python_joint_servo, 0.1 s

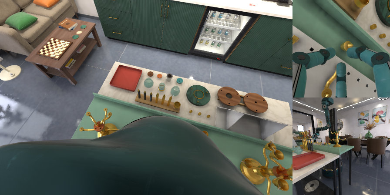R joints 59 -13 97 43 -106 11, 322 -112 887, 62 0 -79, 12 -99 10, 24, tips 0 -20 153, 18 10 152, -18 10 152. Torso joints 844. Base. Camera 91 18 1719, 44 13 -89, 28 -96 0
arm.servo_j([1.035, -0.235, 1.698, 0.757, -1.844, 0.201])
arm.gripper.move(0.024)
arm.move_thumb(0.000, -0.020, 0.153)
arm.move_index(0.018, 0.010, 0.152)
arm.move_middle(-0.018, 0.010, 0.152)
torso.move(0.844)
base.move(0.000, 0.000, 0.000)

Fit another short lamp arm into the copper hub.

arm.servo_j([1.104, -0.239, 1.673, 0.835, -1.827, 0.291])
arm.move_thumb(0.000, -0.021, 0.153)
arm.move_index(0.018, 0.011, 0.152)
